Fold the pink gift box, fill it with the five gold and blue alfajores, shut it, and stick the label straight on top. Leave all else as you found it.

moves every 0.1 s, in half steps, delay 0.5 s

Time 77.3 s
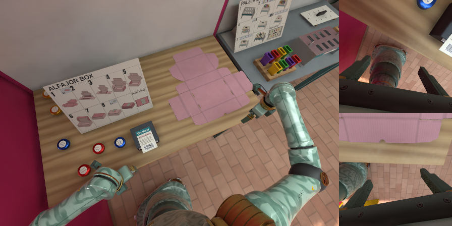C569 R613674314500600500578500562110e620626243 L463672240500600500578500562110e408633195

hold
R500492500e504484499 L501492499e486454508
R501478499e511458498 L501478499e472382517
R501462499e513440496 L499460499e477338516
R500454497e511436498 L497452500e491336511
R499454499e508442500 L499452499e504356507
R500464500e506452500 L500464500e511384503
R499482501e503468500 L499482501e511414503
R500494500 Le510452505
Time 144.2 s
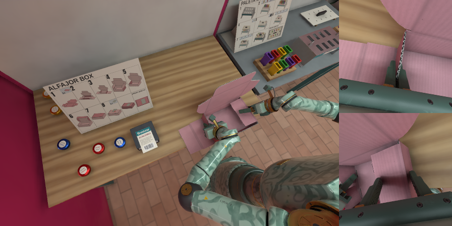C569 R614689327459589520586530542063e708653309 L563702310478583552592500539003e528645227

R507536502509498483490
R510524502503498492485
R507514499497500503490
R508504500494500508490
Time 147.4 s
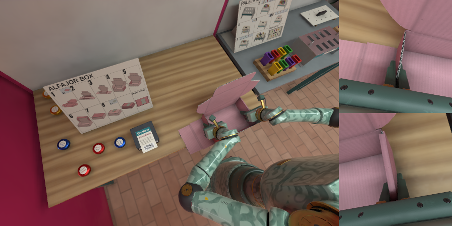C569 R620703330480588544590499543010e703656305 L562702310478582552592500540003e529645227

R496534498
hold
hold
hold
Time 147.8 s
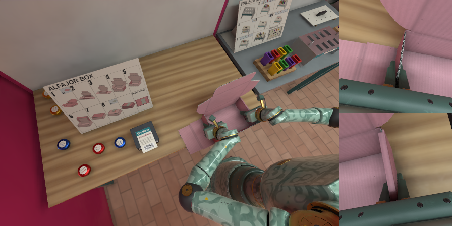C569 R620704330480588543590499543010e703656305 L562702310478582552592500540003e529645227

R494512500504500502490 L503512500503500500490
R494492500504500502518
R493486498 L503508500
R496478498 L504504499503502500527
R506448489
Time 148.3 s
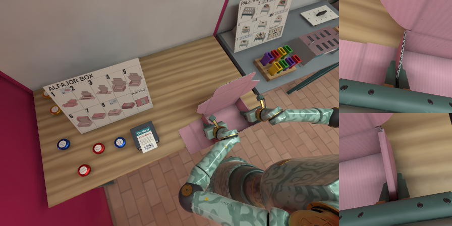C569 R620704330480589542590500543010e703656305 L562702310478582552592500540003e529645227

R511416479501498501505e503494506 L503496494501500501500
R505414473497490497500e492490512 L508462479496496498500
R495430477492482491508 L510426464490494493505
R485456481488474487500 L498424453487496482500
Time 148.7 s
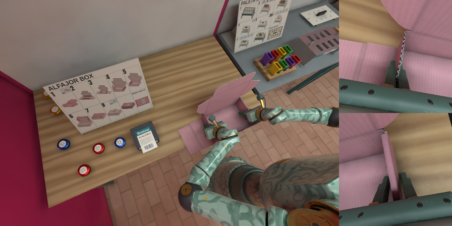C569 R619702329480588542590500543028e702656305 L562702310478582552592500540002e528645227

R479480486486470485507 L484444450486500473506
R476494489486468485500 L474462454486502467500
R475496491485468487508 L470472459486504464505
R478498491485468487500 L472478463487506463500
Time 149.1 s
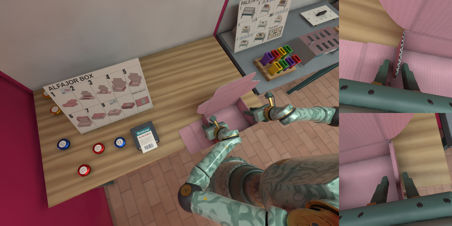C569 R620688326479588542589500546033e703656306 L564699308478583551592500540030e528644226

R478500491485468487507 L470480462489506461505
R478506491486468488500 L473486459492506461500
R478512491486466488509 L475496455494506462505
R479530489491466490500 L479516448500506462500
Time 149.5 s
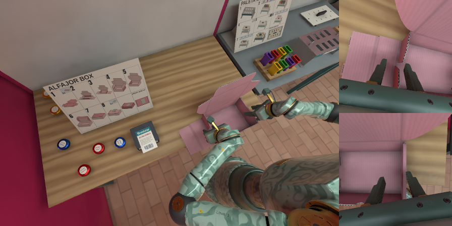C569 R616682323480594529577496564048e696652310 L561687298493590542590488541041e519634219

R479548492493468493504 L482532443506504462504
R485568492496474496500 L483540440510504464500
R490578495499482499500 L480540440511504465504
R499574499 L478544438511504465500
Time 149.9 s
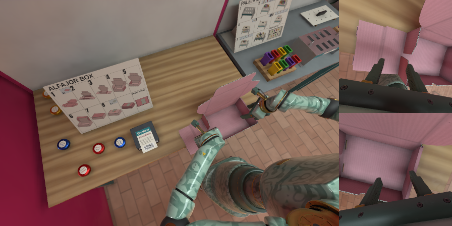C569 R611682321484598515559498581063e690649313 L555683290520592534586467539051e513621206

R501558499501498501500 L480548437513504464500
R501542499 L481556444514500465500
R500530500 L482566454518496470500
R500516500 L483580472521490478500e539588486
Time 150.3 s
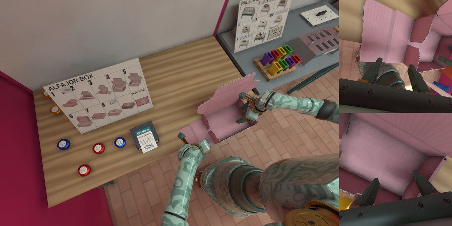C569 R607692319488599505539500592076e685650311 L551688278545582536575443535060e512613194

R500516500 L483588491520482487506e557612480
L482568522516480494500e557598488
L481540550511480500500e547574503
L479522566510482505497e538558514
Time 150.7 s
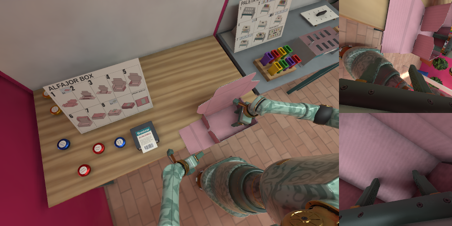C569 R606705319488599505535500594076e685654307 L546699265565564541557423528064e514615189

L481512559507484505500e533546513
L488482541e520520495
L496452520e504492475
L508434512e494478470
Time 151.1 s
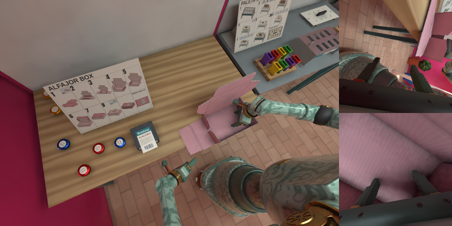C569 R606705319488599505535500594076e685654307 L543715262567548556545413521070e524635186

L512428513497504500500e484468477
L518422516496508498500
L522422521494512497500
L527428532493516498500
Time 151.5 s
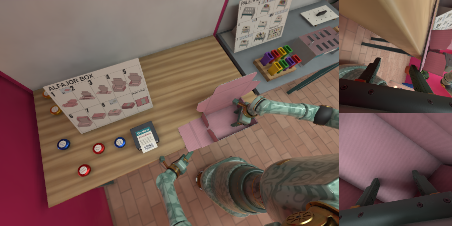C569 R606705319488599505535500594076e685654307 L539717273560546566544413521066e531644188

L532438544490518501500
L538444552487516501500
L539452557487514504500
L537460561488514505500
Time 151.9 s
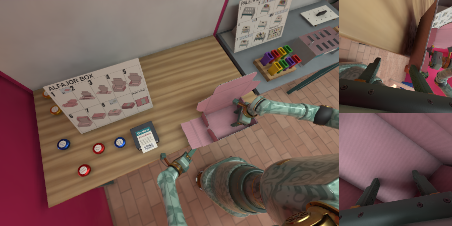C569 R606705319487599505535500594076e685654307 L541703275561548563545413522066e528638182

L536468559488512505500
L534476558490510507500
L530482554491506505500
L518490535496502504500
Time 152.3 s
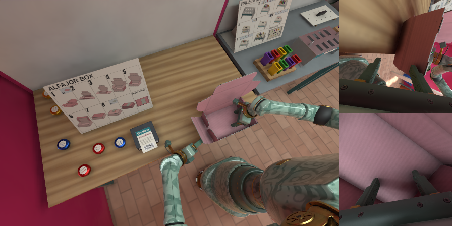C569 R606705319487599505535500594076e685654307 L548690283568552552548415523066e521631189

hold
hold
hold
hold
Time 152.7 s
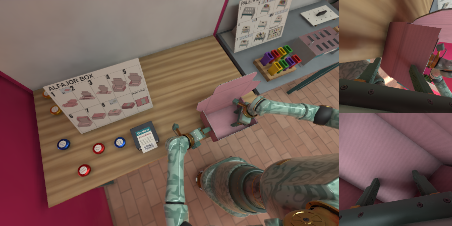C569 R606705319487599505535500594076e685654307 L556683295569559541554420526066e519634202

hold
L503500500
hold
hold
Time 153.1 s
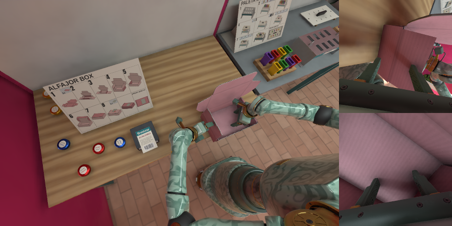C569 R606705319487599505535500594076e685654307 L558681300569561539555421527066e519635207

hold
L517498512498502513500
L532498522498502527500
L539502524497496532500
L535508520499492534500
L529514517500490533500
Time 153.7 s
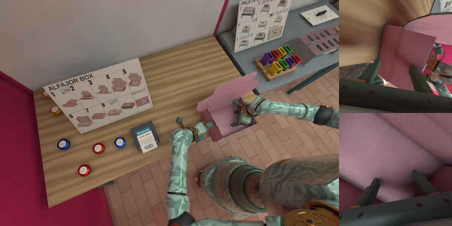C569 R606705319487599505535500594076e685654307 L558681300569561539555421527067e519635207

L526518514502490531503
L521520511502492531503
L518522508500494533496
L514524506500494535500
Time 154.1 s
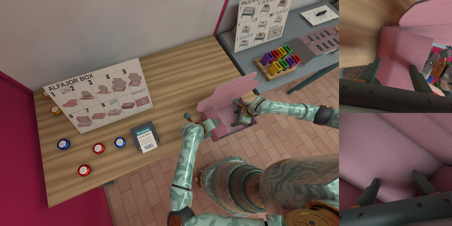C569 R606705319487599505535500594076e685654307 L564682303555574539569433529066e519635211

L508522503501494534500
L504520502501494534500
L500522500500496535493
L494524500500496535500
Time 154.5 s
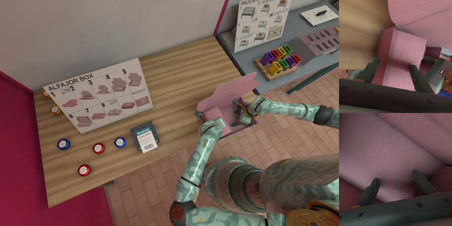C569 R606705319487599505535500594076e685654307 L569685306534584543581451533069e521637216

L494528500499498534493
L492530497497498532500
L492534497496500531490
L487534495496500528500
